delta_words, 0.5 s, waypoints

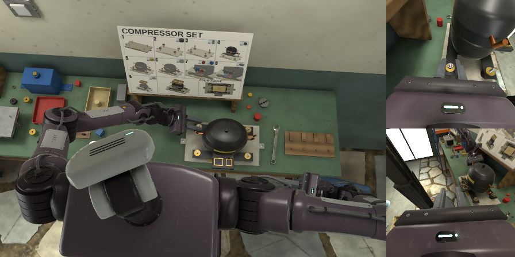R 274 1089 171, -89 40 23, 26 0 97, 24. L 23 1281 448, 85 53 -3, -4 -1 -100, 21. Base. Camera 1339, 0 95 32, 100 0 0

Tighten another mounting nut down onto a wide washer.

R right 0 L left 1 down 1 near 1 ccw 10 B500500500
